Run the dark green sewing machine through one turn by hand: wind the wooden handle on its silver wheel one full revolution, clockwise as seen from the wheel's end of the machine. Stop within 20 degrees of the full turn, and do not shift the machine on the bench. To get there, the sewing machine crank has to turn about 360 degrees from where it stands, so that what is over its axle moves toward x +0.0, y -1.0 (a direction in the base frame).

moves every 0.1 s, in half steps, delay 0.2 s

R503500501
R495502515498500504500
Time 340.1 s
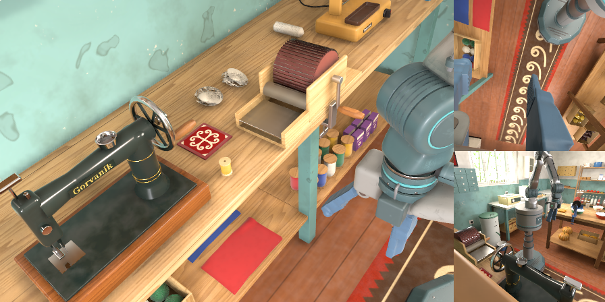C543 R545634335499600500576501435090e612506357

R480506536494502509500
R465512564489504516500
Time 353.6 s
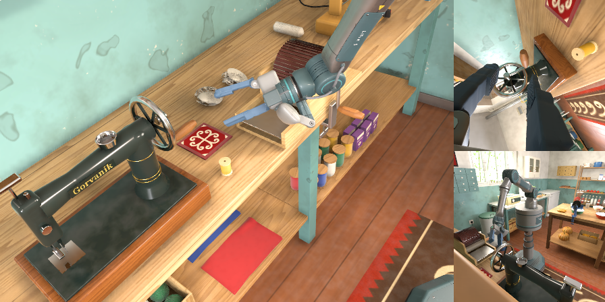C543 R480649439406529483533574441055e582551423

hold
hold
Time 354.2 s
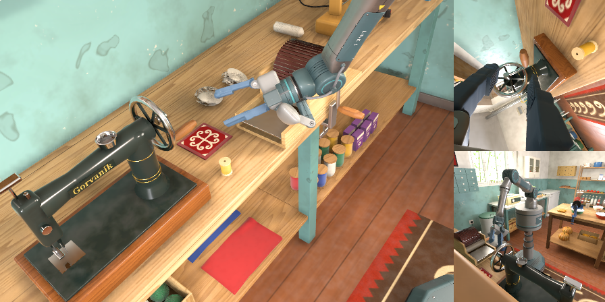C543 R479649439406529483533574441055e582551423

done
